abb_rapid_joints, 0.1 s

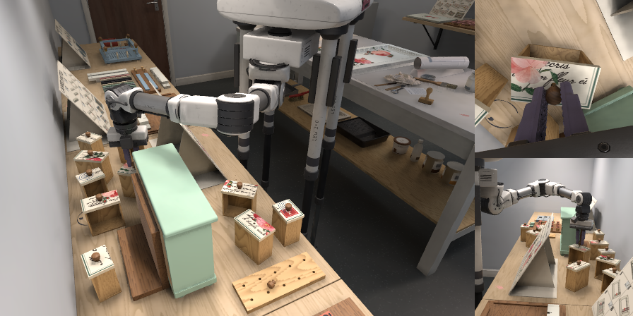R joints -16 103 91 109 78 85 52, 607 -298 132, 0 0 -100, -57 82 0, 16. Torso joints 670. Base. Camera 1205 406 718, -73 -40 -55, -48 88 0
MoveAbsJ [-15.9,102.5,90.6,109.0,78.5,85.4,52.4], vmax, fine, tool0;
g_MoveTo 16.3;
Set_torso [669.6];
Set_base [0.0,0.0,0.0];

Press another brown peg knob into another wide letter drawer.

MoveAbsJ [-16.0,102.4,90.8,109.2,78.6,85.2,52.4], vmax, fine, tool0;
g_MoveTo 0.1;
